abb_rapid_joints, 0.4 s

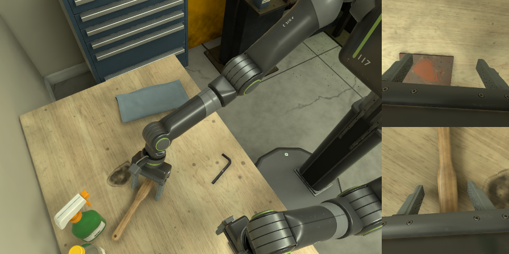R joints 52 6 29 26 -54 -35, 752 -151 26, 41 28 -87, 56 -83 0, 75. L joints 46 0 78 6 -112 13, 642 141 171, 16 -5 -99, 0 -100 5, 110. Torso joints 877. Camera 773 162 892, -25 -44 -86, -87 49 0
T_ROB_R: MoveAbsJ [52.2,5.7,29.2,25.9,-54.4,-35.4], vmax, fine, tool0;
T_ROB_R: g_MoveTo 74.7;
T_ROB_L: MoveAbsJ [45.7,0.2,77.7,5.6,-111.6,12.9], vmax, fine, tool0;
T_ROB_L: g_MoveTo 110.0;
Set_torso [876.6];

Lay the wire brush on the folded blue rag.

T_ROB_R: MoveAbsJ [52.0,5.8,29.5,26.4,-54.4,-35.6], vmax, fine, tool0;
T_ROB_R: g_MoveTo 34.7;
